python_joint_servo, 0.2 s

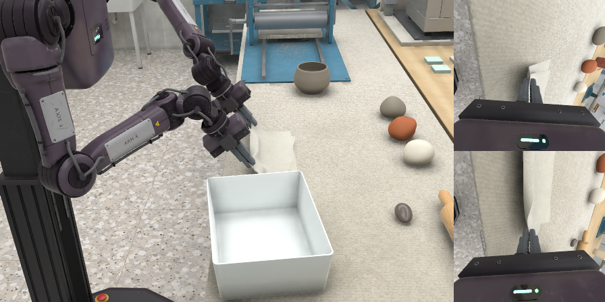R joints 4 10 -52 106 46 -69 88, 465 -4 66, 57 9 -82, 81 13 57, 2. L joints 56 70 -100 117 -14 -45 13, 465 257 49, 61 0 -80, 80 1 61, 3. Torso joints 845. Camera 516 -1153 721, -8 88 -48, 100 7 -5
right.servo_j([0.070, 0.170, -0.915, 1.844, 0.809, -1.199, 1.534])
right.gripper.move(0.002)
left.servo_j([0.983, 1.226, -1.744, 2.046, -0.237, -0.792, 0.234])
left.gripper.move(0.003)
torso.move(0.845)

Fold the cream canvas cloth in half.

right.servo_j([0.010, 0.196, -0.933, 1.859, 0.808, -1.091, 1.557])
right.gripper.move(0.000)
left.servo_j([0.934, 1.240, -1.814, 2.067, 0.012, -0.820, 0.072])
left.gripper.move(0.006)
